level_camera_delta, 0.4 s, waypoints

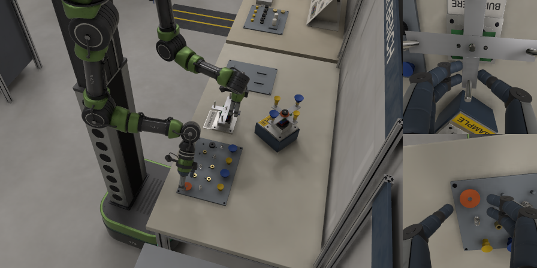R -52 1315 868, 0 100 0, 29 0 96, 52, tips 0 -35 146, 12 34 146, -12 34 147. L 162 1276 1221, -6 100 -3, 31 5 95, 21, tips 0 20 144, 12 -19 147, -12 -18 146. Base. Camera 1374, 1 76 65, 100 -1 0

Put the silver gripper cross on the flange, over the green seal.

R500500500500500500501t500500500i500500501m500500500 L500501500500500500515t500508501i500493500m500492500 B500500500
